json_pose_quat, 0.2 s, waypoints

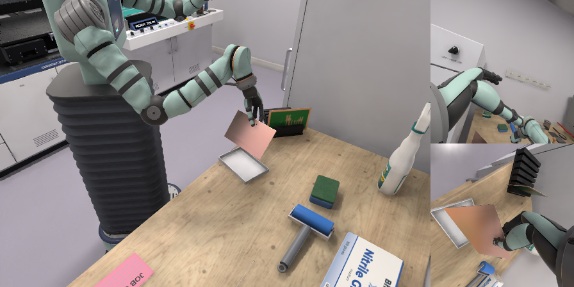R 503 -357 144, -7 -74 -67, 74 41 -53, 0, tips 13 33 104, 19 41 105, 3 43 105. L 502 40 494, -31 -93 -20, -83 37 -41, 81, tips 13 10 103, 18 -89 104, 3 -89 105. Camera 304 -1065 635, 8 78 -62, 99 -10 0
{"right": {"position": [0.503, -0.357, 0.144], "rotation": [0.133, 0.382, 0.830, -0.383], "gripper": 0.000, "thumb": [0.013, 0.033, 0.104], "index": [0.019, 0.041, 0.105], "middle": [0.003, 0.043, 0.105]}, "left": {"position": [0.502, 0.040, 0.494], "rotation": [0.421, 0.307, -0.711, 0.472], "gripper": 0.081, "thumb": [0.013, 0.010, 0.103], "index": [0.018, -0.089, 0.104], "middle": [0.003, -0.089, 0.105]}}

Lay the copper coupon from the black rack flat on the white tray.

{"right": {"position": [0.487, -0.379, 0.099], "rotation": [0.112, 0.416, 0.798, -0.422], "thumb": [0.018, 0.052, 0.096], "index": [0.016, 0.028, 0.099], "middle": [0.004, 0.038, 0.102]}, "left": {"rotation": [0.420, 0.307, -0.711, 0.473]}}
